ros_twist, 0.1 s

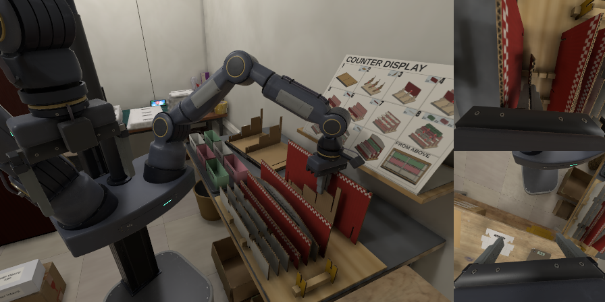R 407 -180 378, 0 0 -100, 0 100 0, 110. L 583 367 128, 0 0 -100, -45 -89 0, 3. Base. Camera 759 -250 585, -60 64 -47, 75 67 -4

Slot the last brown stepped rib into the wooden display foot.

right_twist: {linear: {x: 0.000, y: 0.000, z: 0.000}, angular: {x: 0.00, y: 0.00, z: 0.00}}
right_gripper: {position: 0.110}
left_twist: {linear: {x: 0.001, y: 0.000, z: 0.130}, angular: {x: 0.00, y: 0.00, z: 0.00}}
left_gripper: {position: 0.000}
cmd_vel: {linear: {x: 0.000, y: 0.000}, angular: {z: 0.00}}
